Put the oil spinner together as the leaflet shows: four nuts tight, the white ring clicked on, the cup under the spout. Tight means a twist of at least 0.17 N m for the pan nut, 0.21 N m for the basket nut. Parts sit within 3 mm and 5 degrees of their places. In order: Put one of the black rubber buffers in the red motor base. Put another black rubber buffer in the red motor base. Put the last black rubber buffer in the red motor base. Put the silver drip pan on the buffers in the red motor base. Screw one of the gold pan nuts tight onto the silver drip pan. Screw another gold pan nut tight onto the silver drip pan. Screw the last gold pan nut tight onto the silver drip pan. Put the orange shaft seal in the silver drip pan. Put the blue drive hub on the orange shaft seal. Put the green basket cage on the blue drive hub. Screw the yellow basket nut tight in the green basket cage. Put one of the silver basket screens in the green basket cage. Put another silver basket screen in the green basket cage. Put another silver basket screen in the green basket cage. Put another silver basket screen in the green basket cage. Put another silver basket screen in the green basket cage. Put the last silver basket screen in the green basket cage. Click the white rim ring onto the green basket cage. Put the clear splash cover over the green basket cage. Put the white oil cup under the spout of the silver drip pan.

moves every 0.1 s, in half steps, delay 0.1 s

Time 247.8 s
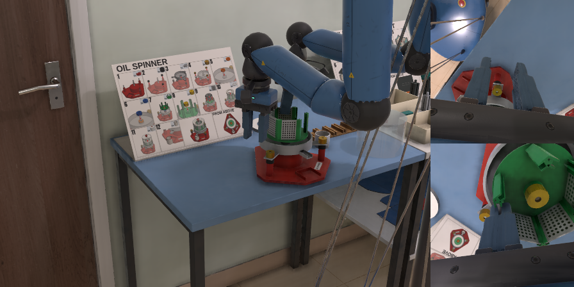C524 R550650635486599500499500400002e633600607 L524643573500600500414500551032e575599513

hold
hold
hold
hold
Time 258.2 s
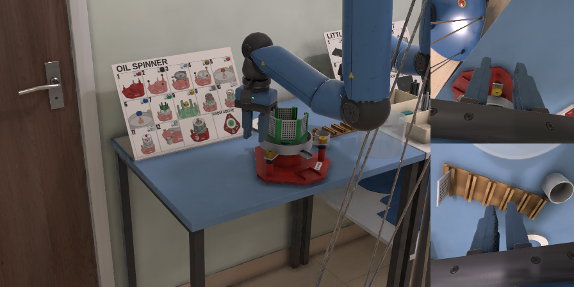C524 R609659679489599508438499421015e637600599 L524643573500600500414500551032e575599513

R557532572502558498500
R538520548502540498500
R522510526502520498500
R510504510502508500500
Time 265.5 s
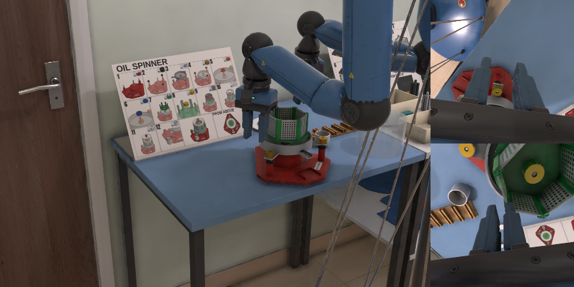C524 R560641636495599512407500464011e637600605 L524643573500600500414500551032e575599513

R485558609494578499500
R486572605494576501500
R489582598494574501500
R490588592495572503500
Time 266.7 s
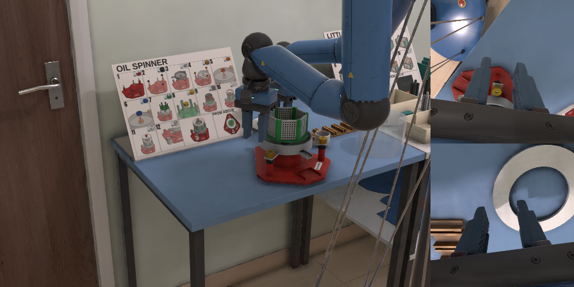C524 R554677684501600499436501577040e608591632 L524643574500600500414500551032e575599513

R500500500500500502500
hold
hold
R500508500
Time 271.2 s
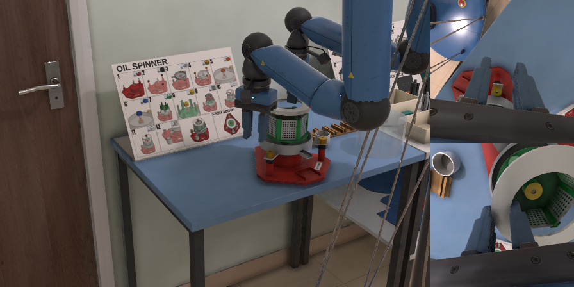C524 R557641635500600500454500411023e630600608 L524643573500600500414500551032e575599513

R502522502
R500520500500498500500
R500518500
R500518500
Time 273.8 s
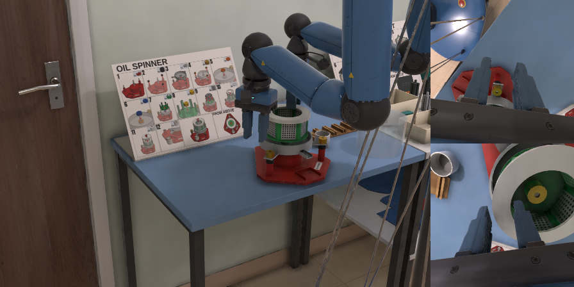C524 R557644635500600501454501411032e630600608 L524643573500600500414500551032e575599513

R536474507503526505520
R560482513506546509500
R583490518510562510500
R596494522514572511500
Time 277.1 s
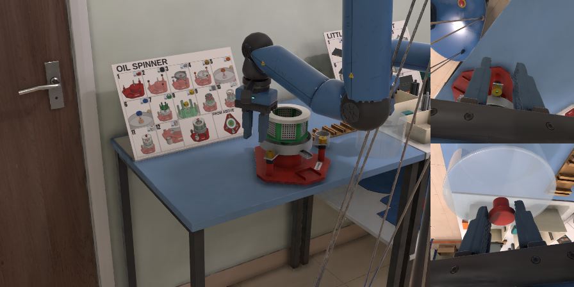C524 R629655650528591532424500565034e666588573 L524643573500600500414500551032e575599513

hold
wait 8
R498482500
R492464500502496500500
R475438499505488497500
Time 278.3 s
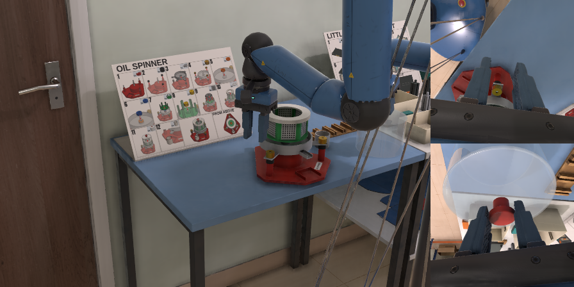C524 R629653650528591532424500565033e666588573 L524643574500600500414500551032e575599513

R457414498509480492500
R436402498513472491500
R422400497515464491500
R409404494517458493500
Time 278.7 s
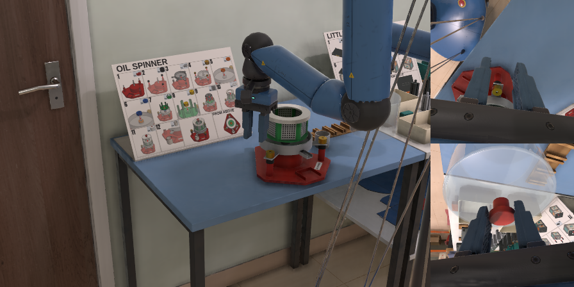C524 R620636650526587542415500553033e672589583 L524643573500600500414500551032e575599513

R400408489515454495500
R395418482511448496500
R389428473508444498500
R382440462502440500500
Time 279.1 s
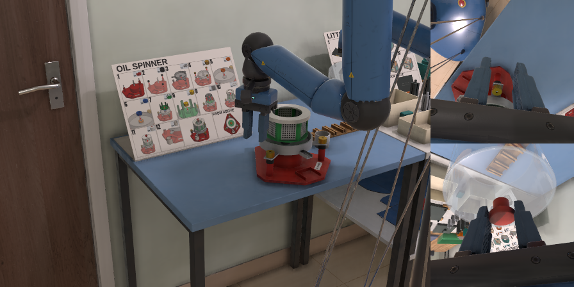C524 R595614646509580559401500514033e663596603 L524643574500600500414500551032e575599513

R378454453494438499500
R377472445487434498500
R378488439483432495500
R388504439482436493500
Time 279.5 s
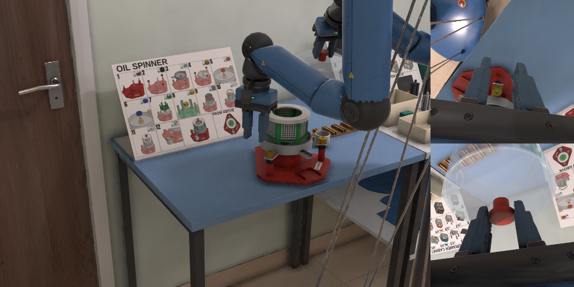C524 R572606637485583554404501473033e649599606 L524643573500600500414500551032e575599513

R405516443482442491500
R435518458486458493500
R462514475491474496500
R484508489
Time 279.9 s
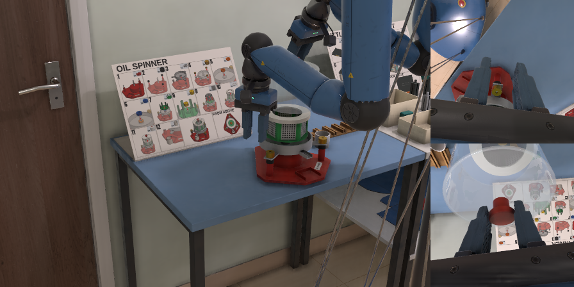C524 R552609625472590534423500436033e635600606 L524643573500600500414500551032e575599513

hold
R500498500500500500500
hold
R500500500
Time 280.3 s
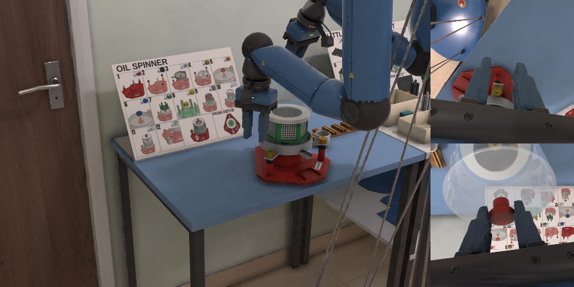C524 R550610624471591531427500432033e634600606 L524643574500600500414500551032e575599513

R502508500
R502518500
R502524500
R502532500
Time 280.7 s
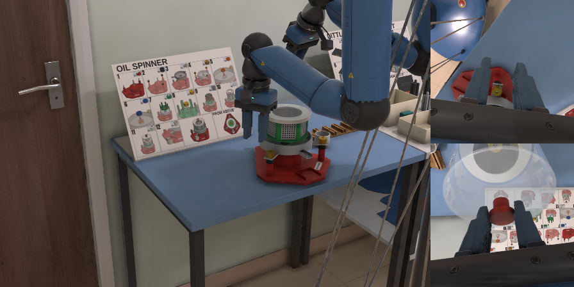C524 R550613624471591531426500432033e635600606 L524643573500600500414500551032e575599513

R502552500
R500568498
R502562498
R502544500
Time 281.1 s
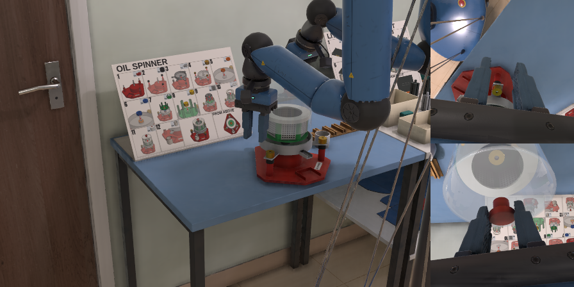C524 R550625624471591531426500432033e641600606 L524643573500600500414500551032e575599513

R502522500
hold
hold
R500504498
R500512498
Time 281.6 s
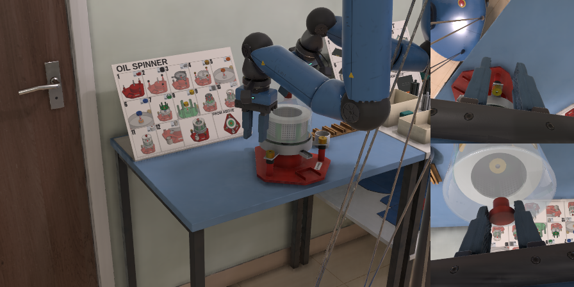C524 R550630624471591531426500432033e643599606 L524643573500600500414500551032e575599513

R500520500
R502526500
R502526500
R502520500
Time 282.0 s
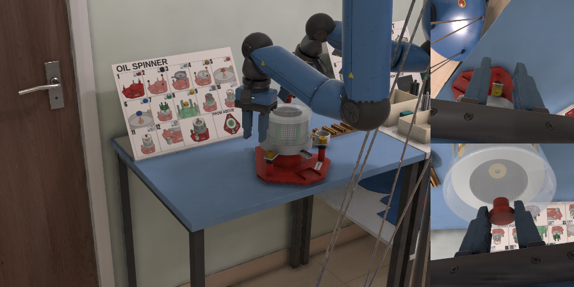C524 R550634624471591531426500432033e644599606 L524643573500600500414500551032e575599513

R500510500
hold
hold
R500500498500498500515
hold
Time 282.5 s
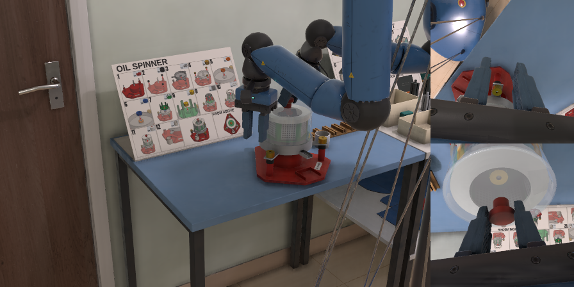C524 R550637624471591531426500432033e645599606 L524643573500600500414500551032e575599513

hold
hold
hold
hold
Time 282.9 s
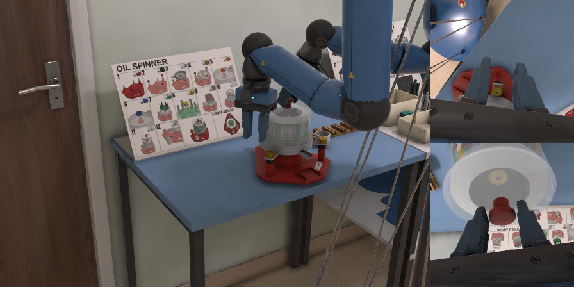C524 R550637624471591531427500432047e645599606 L524643573500600500414500551032e575599513

R500496500
R500486500
R500472502500502500500
R507464507498504500500
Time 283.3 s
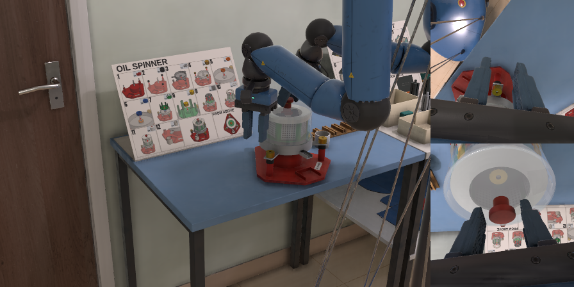C524 R550636624471591531427500432048e645599606 L524643573500600500414500551032e575599513

R520462516498510498514
R546472538495524495500
R569488558493536493500
R581516570488546492500
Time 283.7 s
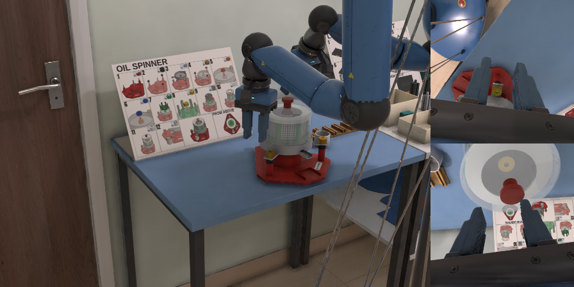C524 R557628630477592531419499442048e647599604 L524643573500600500414500551032e575599513

R584544573486552493500
R574570567486552493500
R562590557485550495500
R550602547485548497500
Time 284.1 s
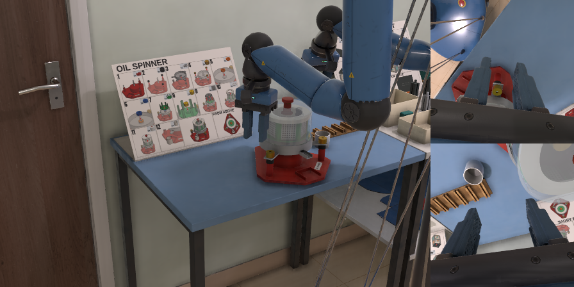C524 R572637643491596527404499472062e650598600 L524643573500600500414500551032e575599513

R542608538485546497500
R533602530485540499500
R524590526488534500500
R516566517492524500500
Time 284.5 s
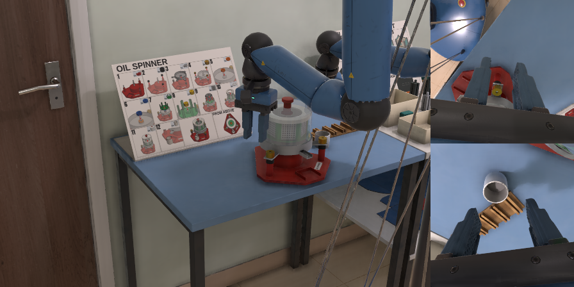C524 R581660652501599517400500505062e648599598 L524643573500600500414500551032e575599513

R510540508494514501500
R503516504
R500504500500502500500
hold
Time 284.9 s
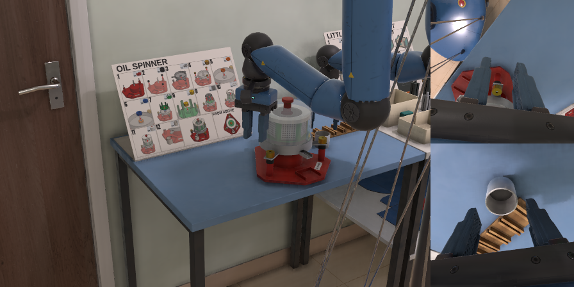C524 R584670654502599512402500518062e645599599 L524643574500600500414500551032e575599513

hold
R502512500
R502524500
R500536500
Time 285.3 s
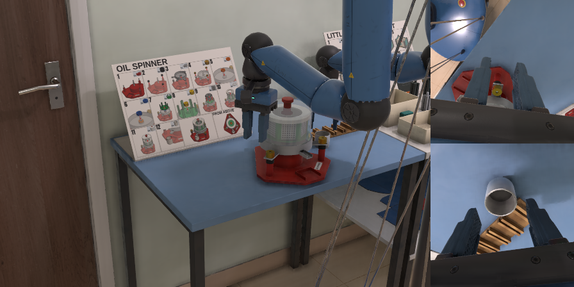C524 R584671654502599512402500518062e645599599 L524643573500600500414500551032e575599513

R500540500
R500536500
R500528500
R500516500
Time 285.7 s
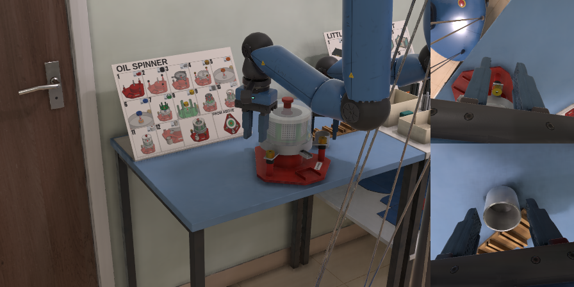C524 R584679654502599512402500518062e643599600 L524643573500600500414500551032e575599513

hold
hold
R502498498500500500460
R500498498500500500460
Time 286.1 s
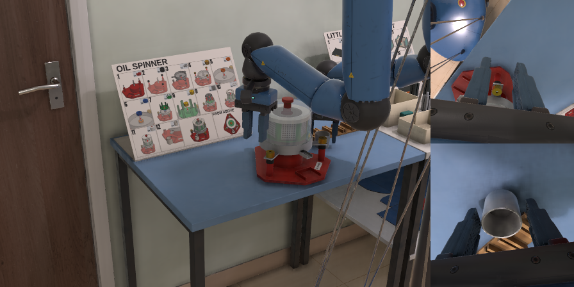C524 R584681654502599512402500518062e643599600 L524643573500600500414500551032e575599513

R500500500500500500460
hold
R500500500500500500460
R500500500500500500460
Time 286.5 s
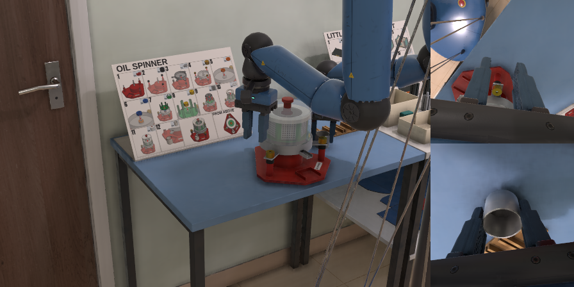C524 R584681654502599512402500518046e643599600 L524643573500600500414500551032e575599513

R500500500500500500490
R500500500500500500490
R500500500500500500490
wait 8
R504490497
R506478491500498500500
R519472472500490500500
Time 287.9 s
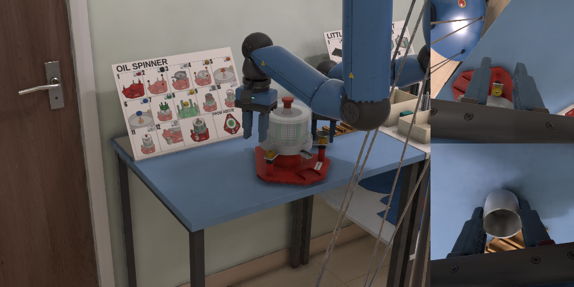C524 R584680654502599512402500518045e644599599 L524643574500600500414500551032e575599513

R532470447500484500500
R541468418498476500500
R545468397498470500500
R535474387498466500500
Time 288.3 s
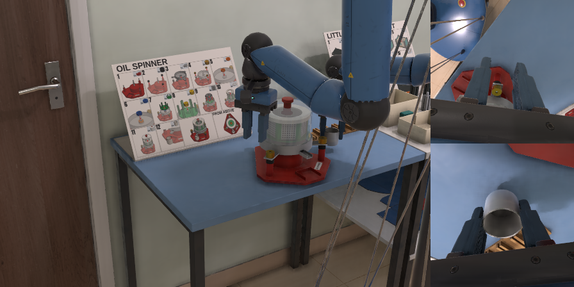C524 R590674643501599512400500506045e655597593 L524643574500600500414500551032e575599513

R520482386496464501500
R495492395496464499500
R474498401498466498500
R453504405498468500500
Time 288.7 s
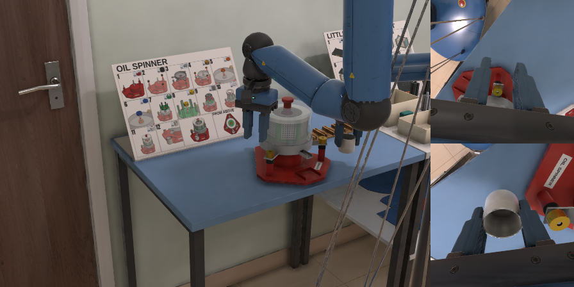C524 R594669619498599511402500480045e672592600 L524643573500600500414500551032e575599513

R433512407498466500500
R416516415500468500500
R411518432500472500500
R423518452500478500500
